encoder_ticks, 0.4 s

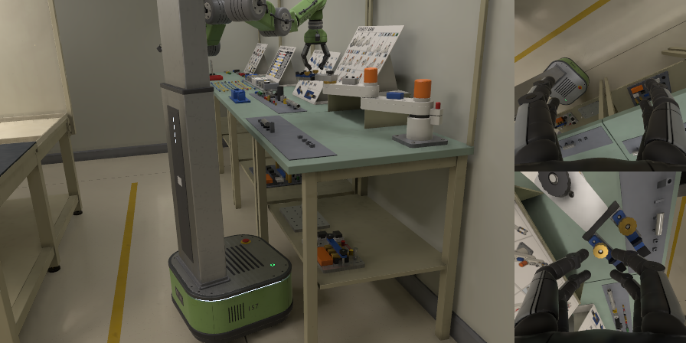R joints -27 -20 79 51 133 135 5, 451 7 1029, 4 8 -100, -89 45 0, 32, tips 19 -24 147, 18 24 147, -18 23 147, -18 -23 147. L joints 100 -18 47 89 105 165 -128, 22 539 992, 0 0 -100, 68 73 0, 126, tips 18 74 147, 18 -74 147, -18 -74 147, -18 74 147. Torso joints 836. Base. Camera -643 -1604 1196, 42 85 -30, 89 -46 -4
1741,1824,2943,2633,3557,3585,2099,32,19,-24,147,18,24,147,-18,23,147,-18,-23,147,3185,1842,2582,3064,3242,3925,588,126,18,74,147,18,-74,147,-18,-74,147,-18,74,147,836,0,0,2048

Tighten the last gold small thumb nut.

1742,1818,2939,2626,3583,3560,2004,32,19,-24,147,18,24,147,-18,23,146,-18,-23,147,3185,1841,2582,3064,3242,3925,587,126,18,74,147,18,-74,147,-18,-74,147,-18,74,147,836,0,0,2048
